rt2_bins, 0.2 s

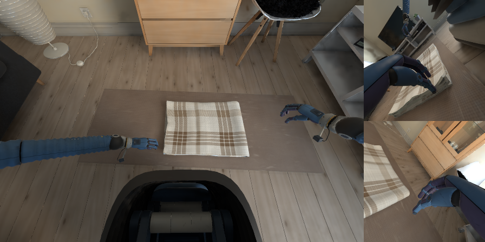R 578 -579 352, 24 11 -97, 88 41 26, 27, tips 15 21 144, 23 63 142, 6 63 142, -11 63 138. L 470 191 131, 4 -42 -91, -8 90 -42, 27, tips 15 -20 145, 23 -62 142, 6 -63 142, -11 -63 138. Camera 276 -2 981, 42 -1 -91, -1 -100 0

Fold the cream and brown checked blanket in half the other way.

0 128 128 128 128 128 128 196 128 128 128 128 128 128 128 128 128 128 128 128 130 140 135 128 128 131 185 128 131 128 128 125 128 128 125 128 128 125 128
